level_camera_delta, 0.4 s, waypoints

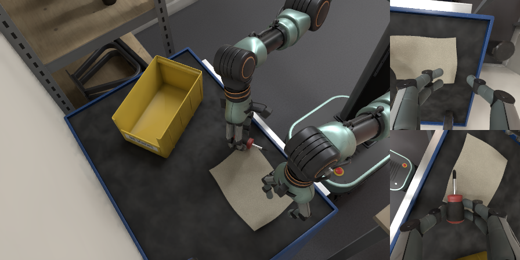R 58 810 421, 8 95 -28, -46 -22 -86, 26, tips 0 -22 144, 12 21 146, -12 22 146. L 137 783 242, -8 100 -5, 58 0 -81, 43, tips 0 31 145, 12 -30 146, -12 -30 146. Camera 878, -7 87 49, 100 8 0

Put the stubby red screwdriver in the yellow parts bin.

R505520505500499500486t500528486i500476490m500474490 L501500500500500500501t500501501i500499500m500499500
